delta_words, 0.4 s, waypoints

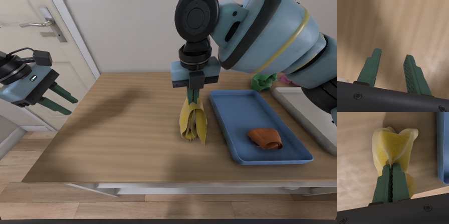R 75 240 260, 12 99 0, 99 -12 3, 3. L -317 256 253, 26 96 13, 0 14 -99, 36. Base. Head 0 49. Camera 1148, 0 75 66, 100 0 0

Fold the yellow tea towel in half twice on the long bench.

R left 27 down 24 away 2 tipright 4 open 1 L up 1 tipaway 0 B500500500 E500500
